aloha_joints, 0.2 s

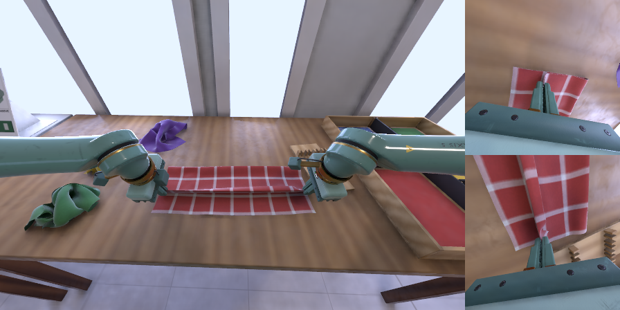R joints 121 54 -112 125 -129 84 -42, 509 -225 37, 27 1 -96, 96 3 27, 2. L joints 117 52 -108 125 -132 88 -40, 508 209 34, 27 -1 -96, 96 0 27, 3. Torso joints 170. Base. Head 0 42. Camera 230 0 428, 74 0 -67, 0 -100 0
[2.039, 0.907, -1.883, 2.185, -2.307, 1.529, -0.690, 0.02, 2.109, 0.948, -1.959, 2.185, -2.257, 1.465, -0.739, 0.02, 0.170, 0.000, 0.000, 0.000, 0.000, 0.732]

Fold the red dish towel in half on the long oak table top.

[2.029, 0.931, -1.907, 2.262, -2.426, 1.525, -0.609, 0.01, 2.091, 0.973, -1.976, 2.256, -2.367, 1.449, -0.657, 0.04, 0.170, 0.000, 0.000, 0.000, 0.002, 0.733]
